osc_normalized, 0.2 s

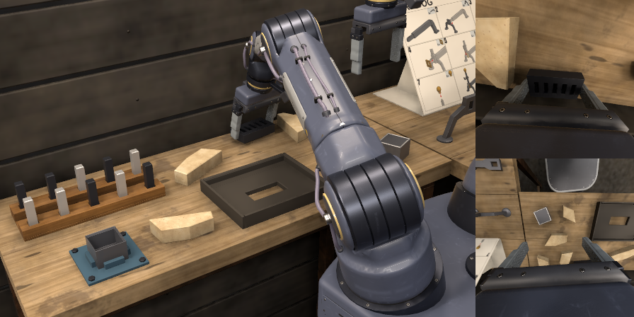R 403 -191 229, 0 0 -100, 0 100 0, 110. L 661 -56 26, 25 1 -97, -2 100 1, 98. Base. Camera -380 748 644, 71 -52 -47, -60 -80 -3

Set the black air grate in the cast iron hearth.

[0.000, 0.000, 0.000, 0.000, 0.000, 0.000, -1.00, 0.001, 0.003, 0.048, 0.000, 0.000, 0.000, -0.61, 0.000, 0.000, 0.000]
